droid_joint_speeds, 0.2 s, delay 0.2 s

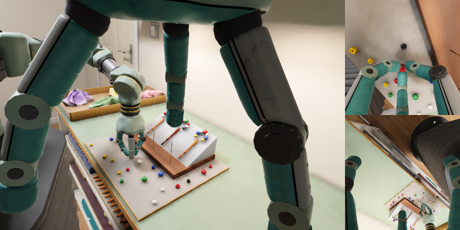R joints 121 42 -78 122 -99 129 96, 330 -170 360, 0 0 -100, -57 82 0, 142, tips 0 -82 147, 71 41 147, -71 41 147. L joints 89 65 -107 130 -129 91 65, 358 300 42, 0 0 -100, 90 43 0, 9, tips 0 13 146, 10 -6 146, -11 -6 146. Torso joints 329. Base. Camera 299 -282 448, 29 87 -41, 95 -29 7

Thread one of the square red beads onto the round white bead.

[0.00, 0.00, 0.00, 0.00, 0.00, 0.00, 0.00, 0.00, 0.000, 0.000, 0.000, 0.000, 0.000, 0.000, 0.000, 0.000, 0.000, 0.41, 0.13, 0.00, -0.14, 0.28, 0.30, -1.10, 1.00, 0.000, 0.000, 0.000, 0.000, 0.000, 0.000, 0.000, 0.000, 0.000, 0.000, 0.000, 0.000, 0.00]
